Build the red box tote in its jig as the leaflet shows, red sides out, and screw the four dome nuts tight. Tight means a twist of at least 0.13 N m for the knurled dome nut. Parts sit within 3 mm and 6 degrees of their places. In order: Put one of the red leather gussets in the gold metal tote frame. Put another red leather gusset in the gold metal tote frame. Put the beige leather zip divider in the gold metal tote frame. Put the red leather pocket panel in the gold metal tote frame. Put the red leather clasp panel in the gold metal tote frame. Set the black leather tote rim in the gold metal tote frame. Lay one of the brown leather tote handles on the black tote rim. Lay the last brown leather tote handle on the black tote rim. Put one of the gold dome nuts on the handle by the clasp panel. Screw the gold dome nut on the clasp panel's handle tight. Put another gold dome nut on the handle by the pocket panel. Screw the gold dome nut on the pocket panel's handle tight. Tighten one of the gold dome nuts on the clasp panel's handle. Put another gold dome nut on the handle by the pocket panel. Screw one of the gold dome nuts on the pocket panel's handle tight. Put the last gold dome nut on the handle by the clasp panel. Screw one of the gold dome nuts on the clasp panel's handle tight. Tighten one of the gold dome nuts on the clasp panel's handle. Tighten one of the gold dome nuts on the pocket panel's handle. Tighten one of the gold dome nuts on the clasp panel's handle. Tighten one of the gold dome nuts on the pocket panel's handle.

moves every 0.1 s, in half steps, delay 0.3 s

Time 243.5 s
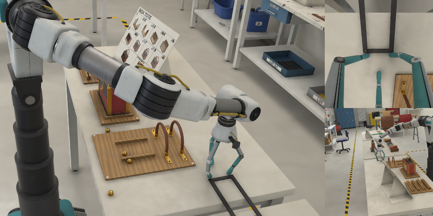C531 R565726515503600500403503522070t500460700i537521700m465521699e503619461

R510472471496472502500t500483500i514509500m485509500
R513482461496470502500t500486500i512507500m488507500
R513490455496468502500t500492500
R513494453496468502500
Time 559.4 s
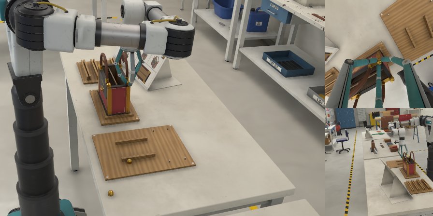C531 R482688597501600503421503438013t500488698i513506699m489506698e515605518

R496498500500514498500t500498500i501501500m498501500
R496498500500482498500t500498500i501501500m498501500
R496498500500436498500t500497500i501502500m497502500
R496498500500394500500t500498500m498501500
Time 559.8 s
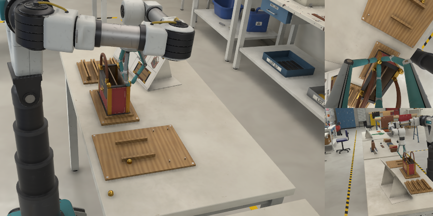C531 R481688596502600502403502476016t500486698i515506699m488507698e515606517

R498498502498370500500t500498501i502502500m497501501
R498498502498362500500t500497501m498501501
R498498502500358500500t500497501m498501501
R496498500500382500500t500503501i496498501m503499501
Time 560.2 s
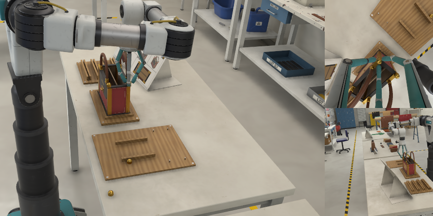C531 R482688596502600503417503444021t500484698i516508699m485508698e515606518

R498498500500424500500i496498500
Rt500505500i496498500m504498500
Ri496499499m503498499
Rt500508497i492496497m509495497
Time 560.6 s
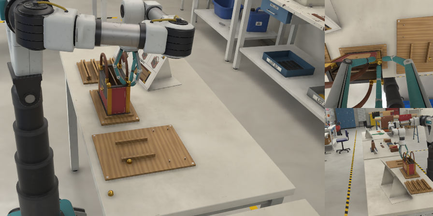C531 R482688599500600503475503403022t500483700i516508700m485509700e515605518

Rt500512496i487493495m514492495
Rt500514495i485491494m517490493
hold
Rt500507498i487495496m513493495
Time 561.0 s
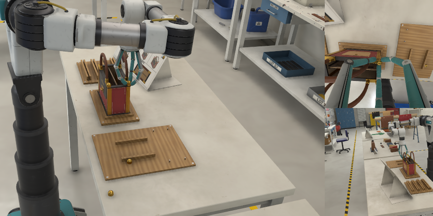C531 R483688599500600503484503401017t500485699i512507699m486508700e515604518

hold
R496498500t500508497i486496495m513492494
R496498500500520500500i486495495m514492494
R496498500500562500500e502498494
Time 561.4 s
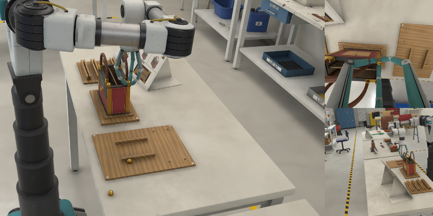C531 R482688599500600503484502401013t500489698i512505699m488507699e515604518

R496498500500602500500i485494494
R496498502500626500500t500509497m514490494
R496498502500636500500i484495494
R496498502500638500500
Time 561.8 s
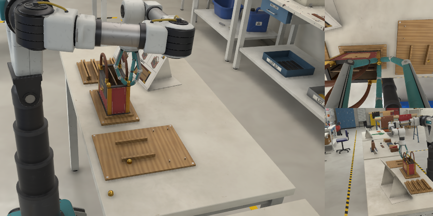C531 R482688598500600503467503406013t500489698i512505699m489508699e515604518

R496498502500620500500t500505498i490498497m507494497
R496498502500580500500t500501500i499500500m501500500
R496498502t500499500i500501500m498499500
R496498502500516498500t500499500i500502500m497499500
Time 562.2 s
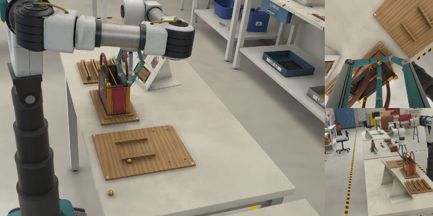C531 R482688596502600502412502453013t500489698i513504699m489509699e515605518

R496498502500486498500t500498500i500503500m496499500
R496498502500440498500t500498500i501503500m496499500
R498498500500398500500t500496499i502503499m495500500
R498498500500372500500t500498500e502488494
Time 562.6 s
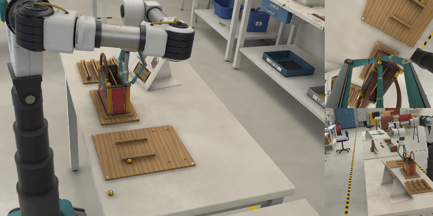C531 R481688596502600502403503477017t500487698i515504699m489511699e515606518

R498498500500362500500t500498500i502501500
R498498500500360498500t500498501i501502500
R496500500500378498500t500501501i497500501m502497500
R496500500500420500500m502497501
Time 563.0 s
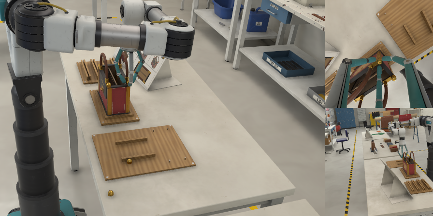C531 R482688597501600503428503431024t500483698i517508698m484511699e515606518

Rt500503501m503497501
R498498500500488500500t500504500i496498500m503498500
R496498500t500502499i497499499
Rt500507498i492496498m508495497
